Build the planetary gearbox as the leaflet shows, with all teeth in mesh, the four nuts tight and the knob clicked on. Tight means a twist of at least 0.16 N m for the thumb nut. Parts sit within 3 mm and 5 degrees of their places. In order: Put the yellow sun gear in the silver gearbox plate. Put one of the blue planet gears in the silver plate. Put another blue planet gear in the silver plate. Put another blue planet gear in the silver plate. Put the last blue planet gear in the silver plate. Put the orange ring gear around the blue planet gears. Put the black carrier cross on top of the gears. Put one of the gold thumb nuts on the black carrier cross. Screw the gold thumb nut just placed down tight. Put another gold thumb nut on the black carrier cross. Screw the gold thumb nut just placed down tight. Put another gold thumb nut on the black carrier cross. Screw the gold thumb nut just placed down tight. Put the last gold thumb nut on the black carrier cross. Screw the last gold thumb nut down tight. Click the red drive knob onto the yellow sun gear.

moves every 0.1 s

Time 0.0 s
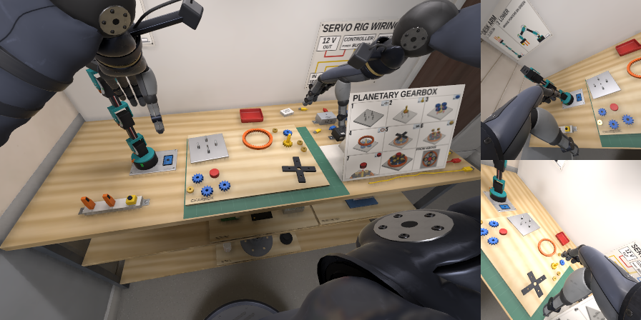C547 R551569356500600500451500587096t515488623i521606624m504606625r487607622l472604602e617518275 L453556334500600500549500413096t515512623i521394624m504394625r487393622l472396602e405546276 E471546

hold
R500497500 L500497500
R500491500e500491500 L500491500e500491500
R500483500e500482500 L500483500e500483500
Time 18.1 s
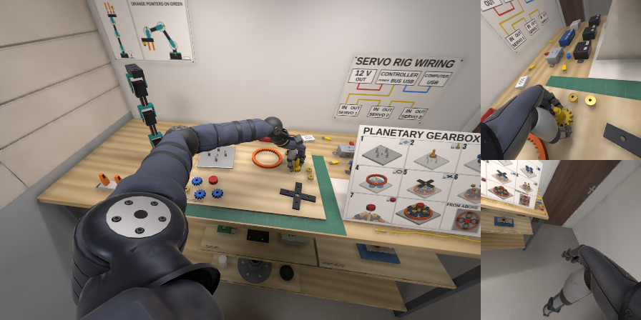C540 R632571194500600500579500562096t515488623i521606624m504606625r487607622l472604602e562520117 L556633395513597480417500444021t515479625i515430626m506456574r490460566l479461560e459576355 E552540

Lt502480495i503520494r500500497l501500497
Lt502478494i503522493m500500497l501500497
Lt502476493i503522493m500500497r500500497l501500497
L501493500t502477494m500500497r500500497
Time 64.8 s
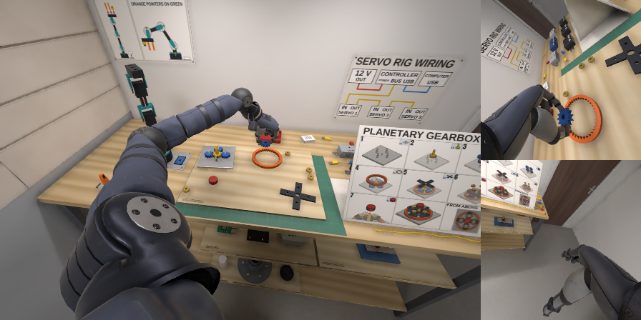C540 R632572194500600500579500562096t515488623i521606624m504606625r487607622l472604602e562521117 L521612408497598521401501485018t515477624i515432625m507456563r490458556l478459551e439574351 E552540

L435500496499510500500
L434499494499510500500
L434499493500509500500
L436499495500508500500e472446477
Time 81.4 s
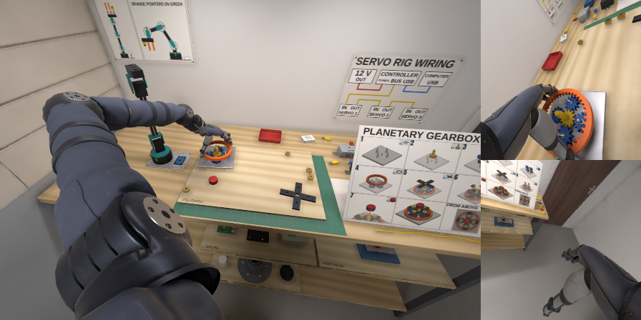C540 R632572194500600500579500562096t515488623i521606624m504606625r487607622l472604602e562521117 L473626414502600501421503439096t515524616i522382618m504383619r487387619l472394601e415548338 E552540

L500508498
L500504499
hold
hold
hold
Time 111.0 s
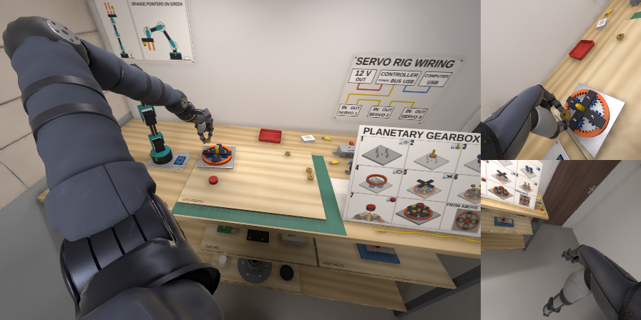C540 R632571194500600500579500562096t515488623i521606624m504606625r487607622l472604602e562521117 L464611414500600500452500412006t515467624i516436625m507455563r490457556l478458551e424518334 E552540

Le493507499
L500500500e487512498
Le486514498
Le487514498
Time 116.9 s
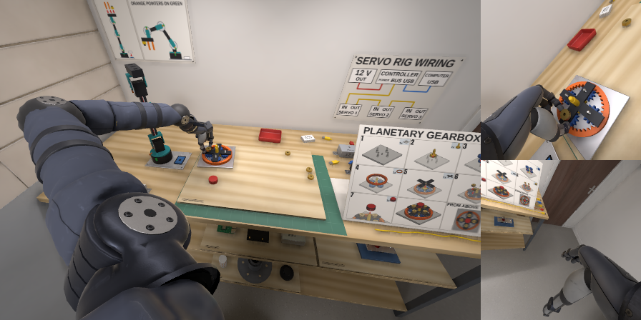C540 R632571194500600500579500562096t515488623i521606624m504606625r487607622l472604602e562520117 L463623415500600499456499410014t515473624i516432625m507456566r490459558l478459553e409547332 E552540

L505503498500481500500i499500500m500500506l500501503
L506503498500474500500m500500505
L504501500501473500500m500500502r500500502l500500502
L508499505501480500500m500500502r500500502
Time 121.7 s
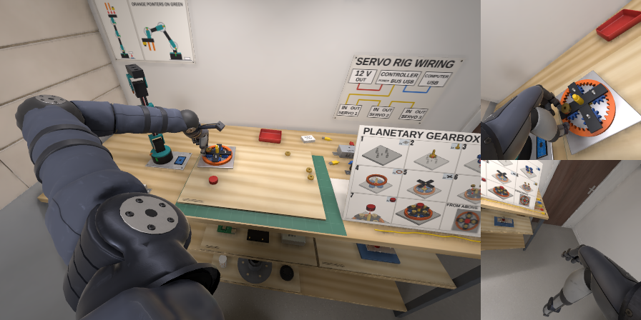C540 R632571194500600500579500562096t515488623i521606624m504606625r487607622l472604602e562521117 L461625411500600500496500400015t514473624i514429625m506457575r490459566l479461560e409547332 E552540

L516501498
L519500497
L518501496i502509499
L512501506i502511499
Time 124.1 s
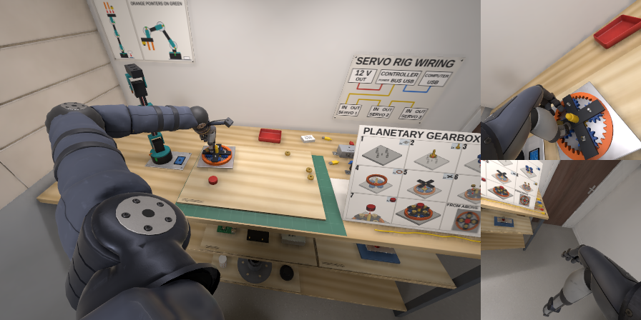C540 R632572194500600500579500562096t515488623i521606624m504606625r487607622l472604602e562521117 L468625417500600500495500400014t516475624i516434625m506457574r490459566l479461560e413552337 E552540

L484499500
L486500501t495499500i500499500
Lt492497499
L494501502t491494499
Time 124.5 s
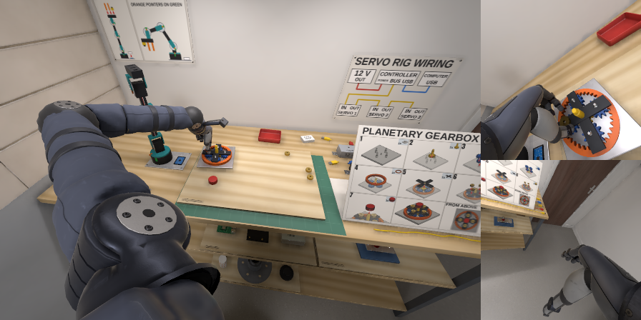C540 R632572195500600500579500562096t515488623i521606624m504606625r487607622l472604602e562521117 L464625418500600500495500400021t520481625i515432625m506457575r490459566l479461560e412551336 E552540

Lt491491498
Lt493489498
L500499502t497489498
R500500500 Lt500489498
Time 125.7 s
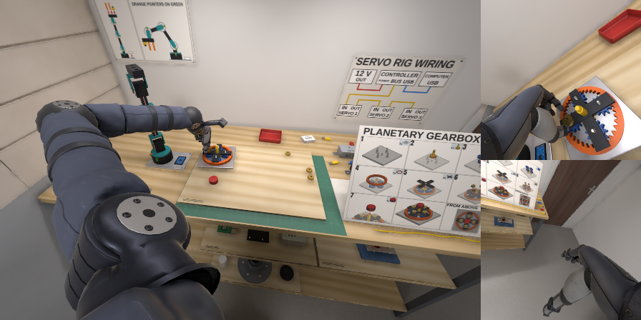C540 R632572194500600500579500562096t515488623i521606624m504606625r487607622l472604602e563521117 L463625418500600500495500400016t511476624i516432625m506457575r490459566l479461560e412551336 E552540

L494499494
L498499477t507490498
L505499474
L509499485t503500500
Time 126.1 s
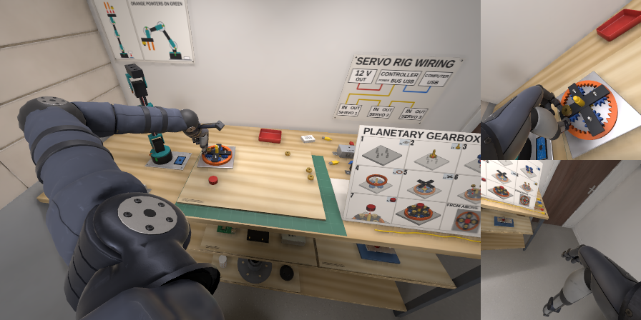C540 R632572194500600500579500562096t515488623i521606624m504606625r487607622l472604602e563521117 L461625412500600500495500400007t519466623i515430625m506457575r490459566l479461560e409547332 E552540

L513500495t497507502i500502500
L516501497t496509502i501506500
L517500496t496507501i501509499
L517499496i502512498
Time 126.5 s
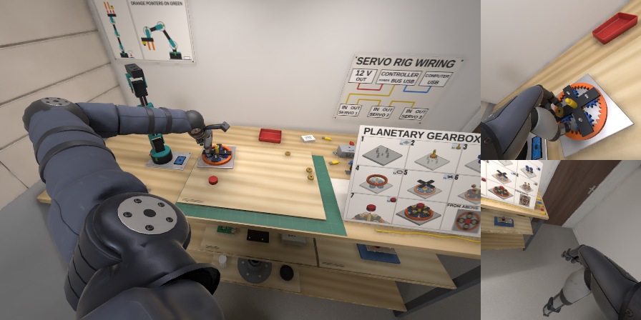C540 R632572194500600500579500562096t515488623i521606624m504606625r487607622l472604602e563521117 L466625410500600500496500400017t516473624i514424626m506457575r490459566l479461560e410549333 E552540

L512499507i501513498
L505500524t499501500i500507499
L497501524i499499500
L491501513i499496500
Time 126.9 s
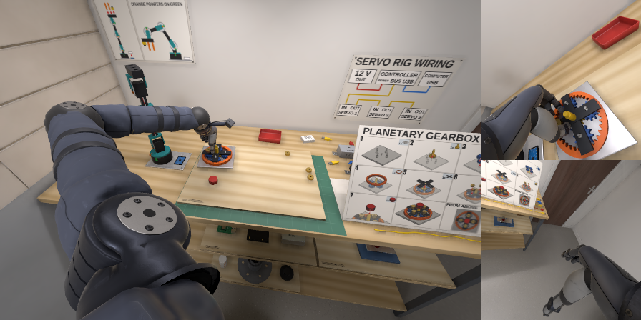C540 R632572194500600500579500562096t515488623i521606624m504606625r487607622l472604602e562521117 L469625417500600500495500400013t515474624i515436625m506457574r490459566l479461560e413552337 E552540

L487499503
L485499500i500498501
L483500502t496499500
R499499501 L482500505t493498500
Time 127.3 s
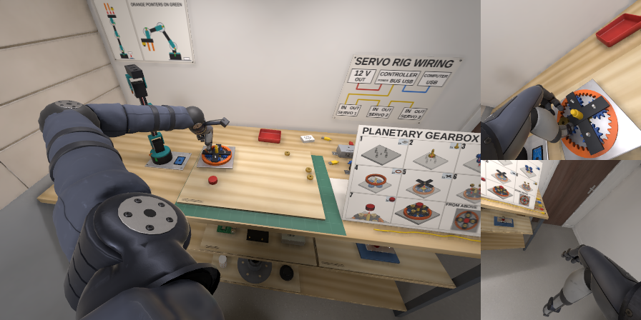C540 R632572195500600500579500562096t515488623i521606624m504606625r487607622l472604602e562521117 L465625418501600500495500400019t521478625i515432625m506457575r490459566l479461560e412551336 E552540

L484501495t491494499
R499499502 L490501479t492489498
L501501476t498494499
R501500498 L510499486t502499500
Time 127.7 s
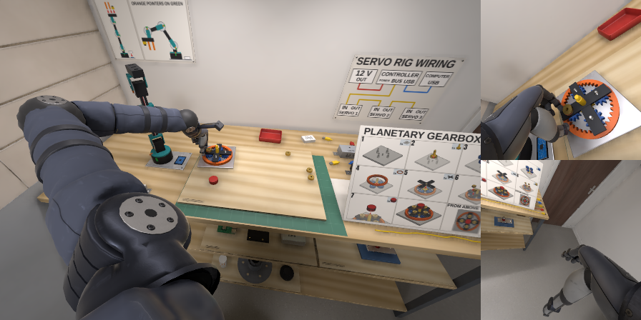C540 R632571195500600500579500562096t515488623i521606624m504606625r487607622l472604602e563521117 L461625412500600500495500400014t512473624i515432626m506457575r490459566l479461560e409547332 E552540

L514499495t503501500
R500500500 L517500498
L517500498t501501500i502507498
L517500497i502509498
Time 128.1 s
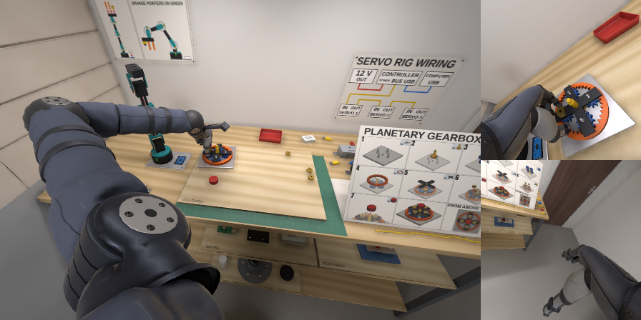C541 R632571194500600500579500562096t515488623i521606624m504606625r487607622l472604602e563521116 L466625411500600500496500400018t515474624i514425626m506457575r490459566l479461560e410548333 E552540

L513499506i501511498
L507499522
L499500523i499500500
L492501512
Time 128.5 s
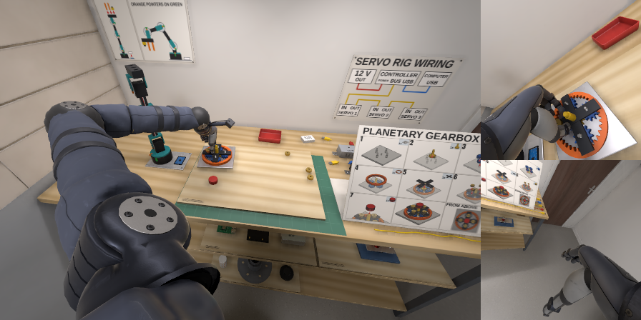C540 R632572194500600500579500562096t515488623i521606624m504606625r487607622l472604602e562521117 L469625417500600500495500400014t515475624i515435625m506457574r490459566l479461560e413552337 E552540

R500500500 L486499503i500497501
R500500499 L483499500
L482500502t496499500
L482501505t492498500
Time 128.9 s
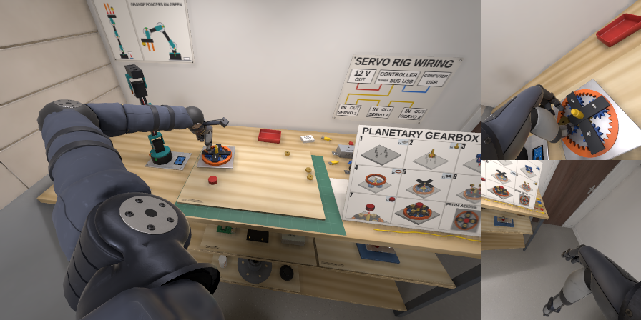C540 R632572195500600500579500562096t515488623i521606624m504606625r487607622l472604602e562521117 L464625418501600500495500400021t521480625i516432625m506457575r490459566l479461560e412551336 E552540

L485501495t491493499
L492501479t492490498e488491487
L502500476t499495499
L510498487t502500500
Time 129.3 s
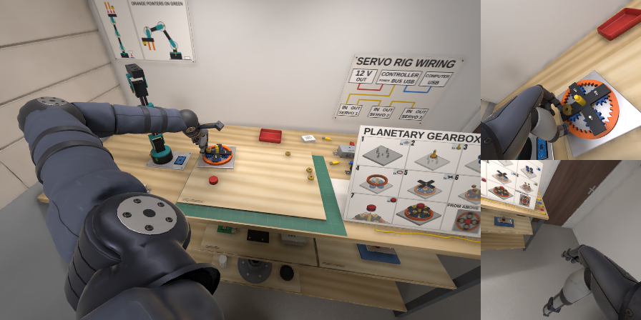C540 R632571195500600500579500562096t515488623i521606624m504606625r487607622l472604602e563521117 L461625412500600500495500400014t512473624i516431626m506457575r490459566l479461560e408548332 E552540

L514499495
L518501497t502501500
L518501496i501507499
L517500495i501510498
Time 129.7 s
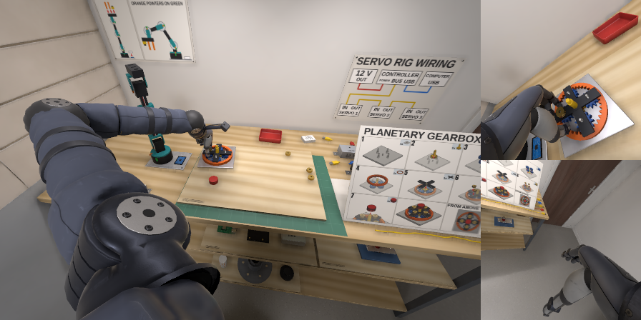C541 R632571194500600500579500562096t515488623i521606624m504606625r487607622l472604602e563521116 L467625410500600500496500400019t515474624i514424626m506457575r490459566l479461560e410549333 E552540

L511499506i501511498
R500500499 L505499523
L498501524i500500501
L491502513i499498501
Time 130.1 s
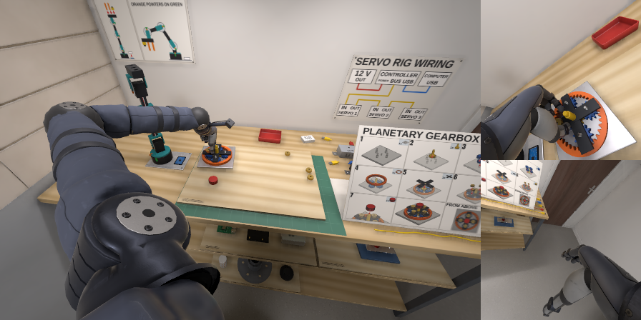C540 R632572195500600500579500562096t515488623i521606624m504606625r487607622l472604602e562521117 L469625416500600500495500400013t515474624i516434624m506457574r490459566l479461560e413552337 E552540

R500500500 L486499503
L484498500
L482500502
L482500505t493497500
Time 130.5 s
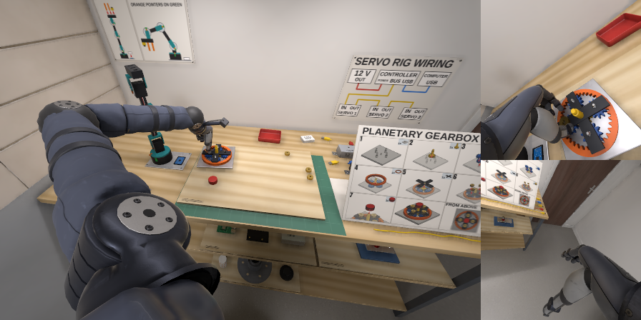C540 R632572195500600500579500562096t515488623i521606624m504606625r487607622l472604602e562521117 L465625418501600500495500400019t520479625i515432626m506457574r490459566l479461560e411551336 E552540

L485500495t492493499
L492500480t494490499
L502500476t499496499
R500500498 L510499486t502500500
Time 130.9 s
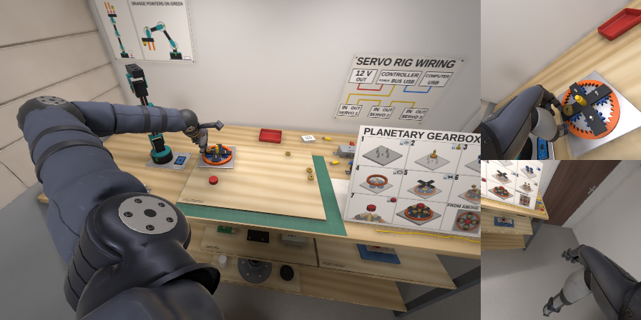C540 R632572195500600500579500562096t515488623i521606624m504606625r487607622l472604602e563521117 L461625412500600500495500400013t512473624i515432626m506457574r490459566l479461560e408547332 E552540

R500500499 L514500495
L516501498
L518500497t501501500i502506499
L518500496i502509499
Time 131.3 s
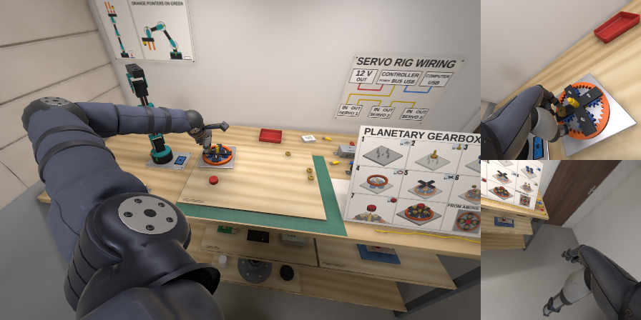C541 R632571194500600500579500562096t515488623i521606624m504606625r487607622l472604602e563521116 L466625411500600500496500400019t514474624i514424626m506457575r490459566l479461560e410548333 E552540

L513500506i502511498
L505500523i501509498
L497500524i499501500
L492500512i499498501
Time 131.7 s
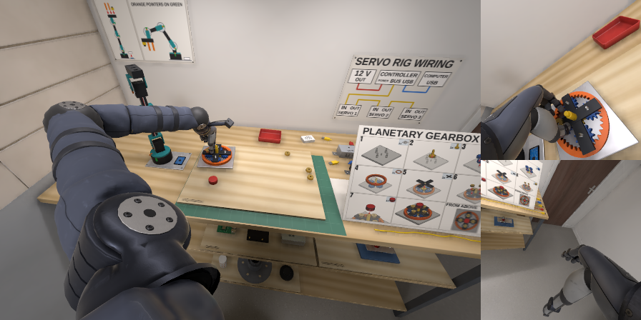C540 R632572194500600500579500562096t515488623i521606624m504606625r487607622l472604602e562521117 L468625417500600500495500400014t515475624i516435625m506457574r490459566l479461560e413552337 E552540

R500500500 L487499502i499497501
L484499500
R500500500 L483500503t495498500
L483501506
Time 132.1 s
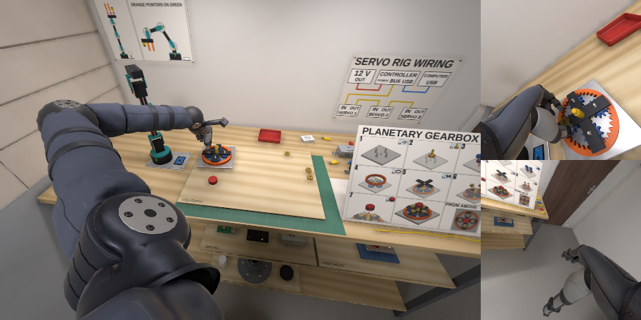C540 R632572195500600500579500562096t515488623i521606624m504606625r487607622l472604602e562521117 L464625418500600500495500400022t520481625i515432626m506457574r490459566l479461560e411551336 E552540

L487501495t493492499
L494500478t495489498
L503500475t499496499
R500500498 L510499486t502500500
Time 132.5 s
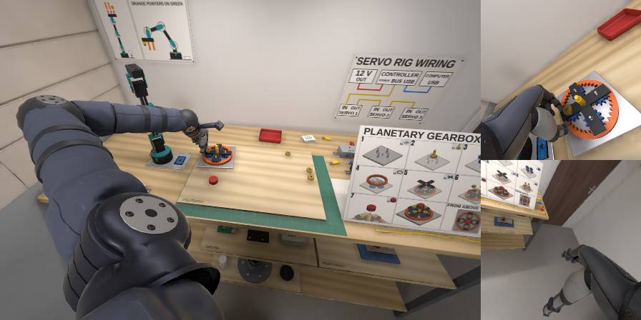C540 R632572195500600500579500562096t515488623i521606624m504606625r487607622l472604602e563521117 L461625412500600500496500400013t513473624i515431626m506457575r490459566l479461560e409547332 E552540

R500500499 L514500496t502502501
L517501498i501504499
L517501497t501501500i502508499
L517500496i502510499
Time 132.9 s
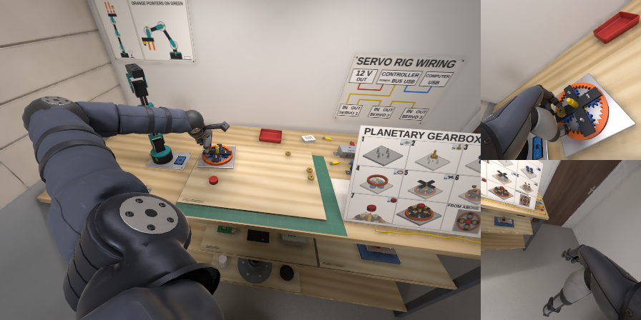C541 R632571194500600500579500562096t515488623i521606624m504606625r487607622l472604602e563521116 L466625410500600500496500400019t514474625i514424626m506457575r490459566l479461560e410548333 E552540

L512499507i502512498
L505499524i501509498
L498500524i499500500
L492501512i499497501
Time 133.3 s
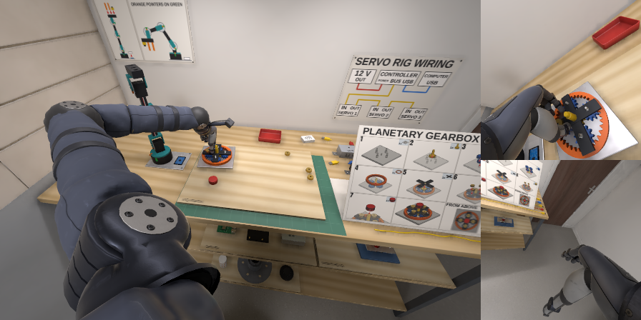C540 R632572194500600500579500562096t515488623i521606624m504606625r487607622l472604602e562521117 L469625417500600500495500400013t515474624i516436624m506457574r490459566l479461560e413552337 E552540

R500500500 L487499502i499496501
L485499500
L487500501t496499500
L490501502t492499500
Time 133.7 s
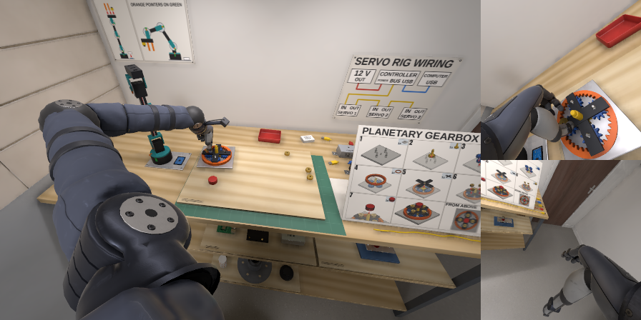C540 R632572195500600500579500562096t515488623i521606624m504606625r487607622l472604602e562521117 L465625418501600500495500400017t523476625i515432625m506457575r490459566l479461560e412551336 E552540

Lt489498500
R499499501 Lt487497499
Lt486496499
Lt484496498
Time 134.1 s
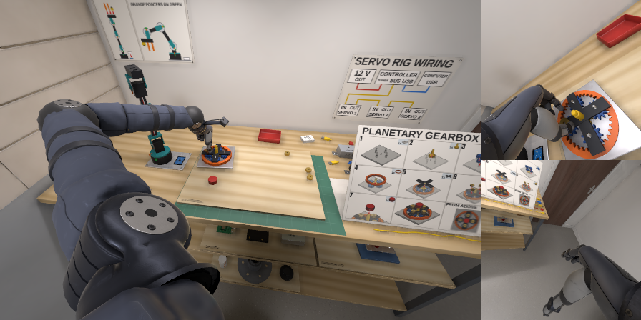C540 R632572195500600500579500562096t515488623i521606624m504606625r487607622l472604602e562521117 L465625418501600500495500400018t522478625i515432625m506457575r490459566l479461560e412551336 E552540

Lt484494498
Lt483494497
Lt491491498
R500500499 L502501496
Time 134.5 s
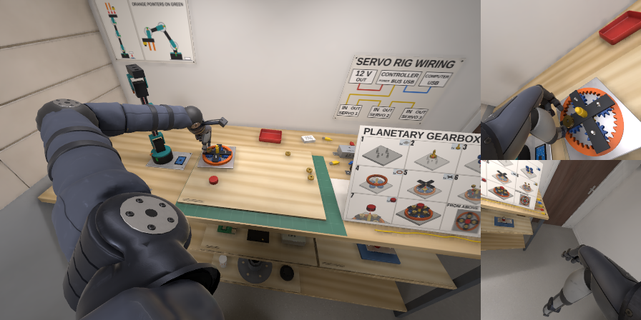C540 R632572195500600500579500562096t515488623i521606624m504606625r487607622l472604602e563521117 L463625418500600500496500400015t505474623i515432625m506457575r490459566l479461560e412550336 E552540

L506500489t503496500
R500500499 L506499488500491500500t506498500
R500500499 L503499494500477500500t507499501
L501501499500469500500t507502501
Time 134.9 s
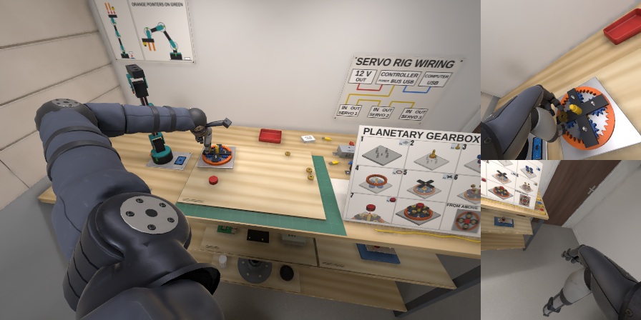C540 R632572194500600500579500562096t515488623i521606624m504606625r487607622l472604602e562521117 L465625415500600500511500401011t509471623i515432625m506457575r490459566l479461560e412551336 E552540

R500500501 L500501501500467500500t505504501
L500500501500476500500
hold
Lt501501500
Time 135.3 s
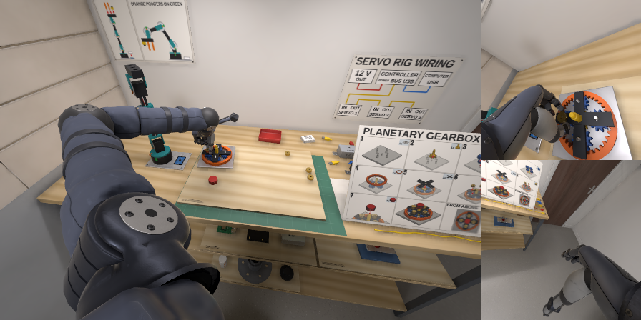C540 R632572194500600500579500562096t515488623i521606624m504606625r487607622l472604602e562521117 L465625414501600500542500409015t514474624i515432625m506457575r490459566l479461560e416555340 E552540

hold
hold
hold
L498500499t500496500i500505500
L497500499
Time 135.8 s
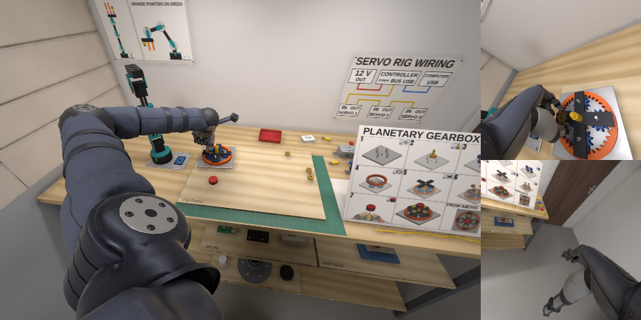C540 R632572194500600500579500562096t515488623i521606624m504606625r487607622l472604602e562521117 L465625414500600500542500409014t515474624i515432626m506457575r490459566l479461560e416555340 E552540

Lt500496500i500505500
Lt500496500i500506500
Lt500501500i500502499
Lt500493498i501509497m500500498r500500499l500500499
Lt502485495i503516494m501500497r500500497l500500497
L500500499500502500500t502479493i503521492
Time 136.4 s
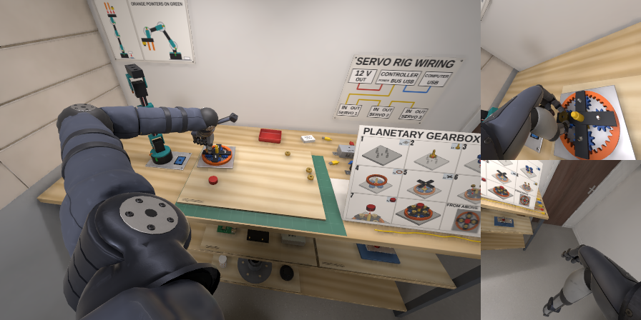C540 R632572194500600500579500562096t515488623i521606624m504606625r487607622l472604602e562521117 L464625414500600500542500409008t515470624i516437625m506457573r490459564l479461559e416554339 E552540

L500500499500513500500m500500497r500500497l501500497
L499500500500525500500t502484495i503517494m500500497r500500497l501499498e487492489
L498500499500532500500t502482494i504519493m500500497l501499498
L499500499500534500500t501481494m500500497r500500497l500500498
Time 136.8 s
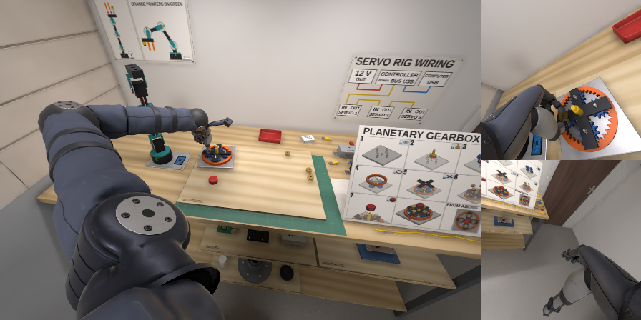C540 R632572194500600500579500562096t515488623i521606624m504606625r487607622l472604602e562521117 L464625414500600500507500400006t518468623i517438625m507457569r490459561l479460555e412551336 E552540

L500500499500534500500t499482494i503520493m500500497l500500498
L500500500500533499500m500500497r500499497l500500498
L500500500500532499500
L499500500500530500500t497483494i503521492m500500497r500499498l500499498
